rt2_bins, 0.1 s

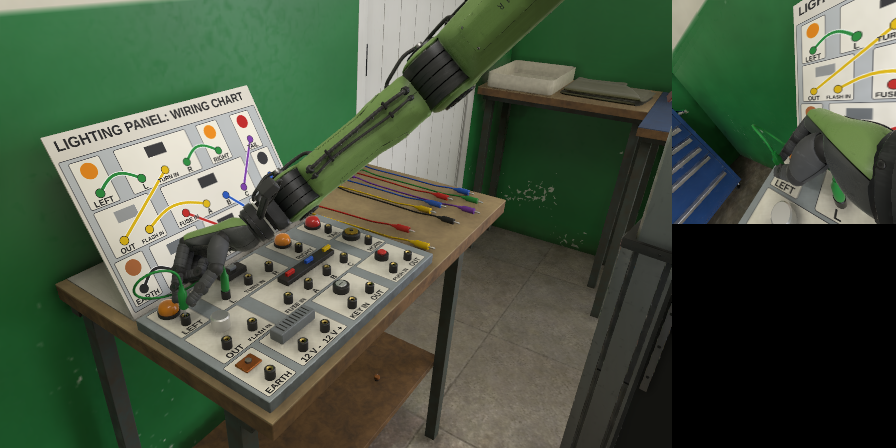R 421 -551 886, 72 35 -60, 42 -91 -2, 1, tips 15 35 124, 16 57 126, 7 45 62, -11 44 55. Camera 708 38 1332, -63 -62 -47, -71 71 1

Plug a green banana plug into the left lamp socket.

0 128 128 126 128 128 128 255 128 128 128 128 128 128 128 128 128 128 128 128
